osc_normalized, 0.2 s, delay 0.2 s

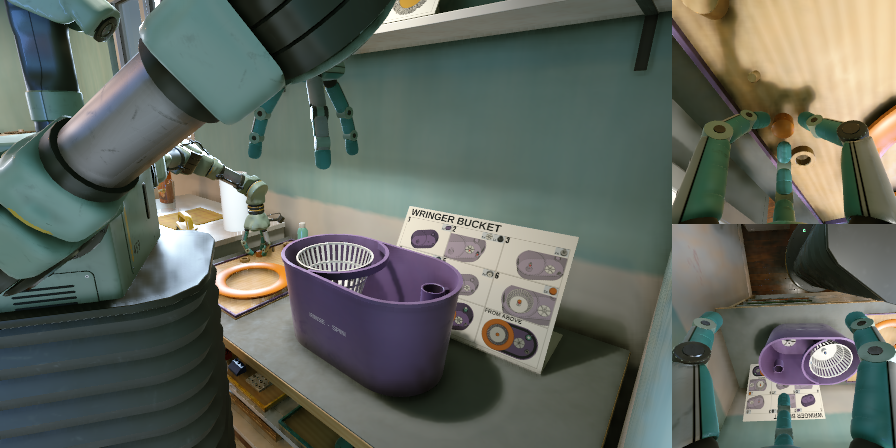R 361 -127 1280, 0 0 -100, 0 100 0, 142, tips 0 -82 147, 71 41 147, -71 41 147. L 308 708 828, 0 0 -100, 59 -81 0, 37, tips 0 27 147, 23 -13 146, -23 -13 146. Base. Camera 269 -629 1332, 23 93 -29, 97 -25 -1

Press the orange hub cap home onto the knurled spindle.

[0.000, 0.000, 0.000, 0.000, 0.000, 0.000, -1.00, 0.000, 0.000, 0.000, 0.000, 0.000, 0.000, 0.000, 0.000, 0.000, 0.000, 0.000, 0.000, 0.000, 0.000, 0.000, 0.49, 0.000, -0.016, 0.000, -0.010, 0.010, 0.003, 0.006, 0.006, -0.001, 0.000, 0.000, 0.000]
